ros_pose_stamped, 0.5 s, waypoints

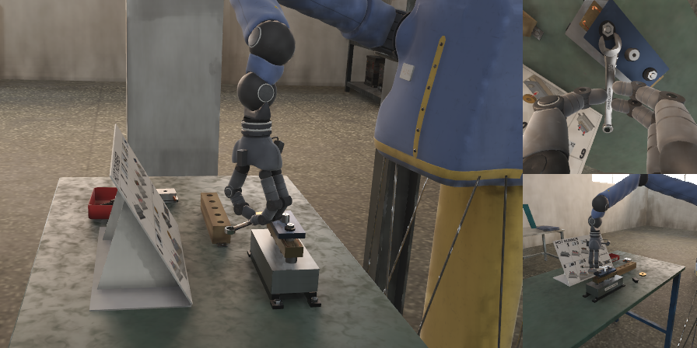R 694 234 140, -2 6 -100, -44 90 6, 6, tips 0 -15 159, 15 13 161, -15 13 161. Base. Camera 1184 1356 604, -39 -88 -29, -92 39 5
pose: {position: {x: 0.6937, y: 0.2343, z: 0.1400}, orientation: {x: 0.227, y: -0.973, z: -0.031, w: 0.004}}
gripper: {position: 0.0057}
thumb: {thumb_x: 0.0000, thumb_y: -0.0153, thumb_z: 0.1589}
index: {index_x: 0.0152, index_y: 0.0128, index_z: 0.1608}
middle: {middle_x: -0.0152, middle_y: 0.0130, middle_z: 0.1611}
base: {forward: 0.0000, left: 0.0000, turn_left: 0.000}

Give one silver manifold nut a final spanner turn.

pose: {position: {x: 0.7024, y: 0.2064, z: 0.1399}, orientation: {x: 0.067, y: -0.997, z: -0.028, w: 0.000}}
gripper: {position: 0.0000}
thumb: {thumb_x: 0.0000, thumb_y: -0.0111, thumb_z: 0.1563}
index: {index_x: 0.0152, index_y: 0.0078, index_z: 0.1583}
middle: {middle_x: -0.0152, middle_y: 0.0110, middle_z: 0.1601}
